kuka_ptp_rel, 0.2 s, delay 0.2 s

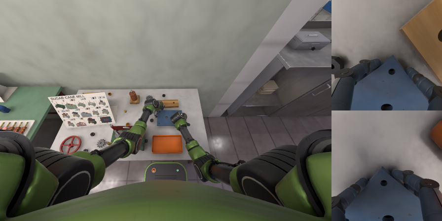R joints -21 3 79 -39 -68 -105, 496 -129 25, 0 0 -100, -73 69 0, 54, tips 0 -44 145, 12 17 145, -12 39 146. L joints -13 21 55 28 -43 135, 613 61 26, 0 0 -100, 73 -69 0, 58, tips 0 44 145, 12 -19 147, -12 -44 146. Torso joints 705. Base. Head 0 60. Camera 101 -1 954, 50 0 -87, 0 -100 0

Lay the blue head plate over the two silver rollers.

R: PTP_REL {A1 -0.10, A2 -0.20, A3 1.10, A4 0.20, A5 -0.76, A6 -0.51}
R: GRIP(38.7)
L: PTP_REL {A1 0.04, A2 -0.39, A3 1.47, A4 -0.49, A5 -0.96, A6 0.67}
L: GRIP(39.4)
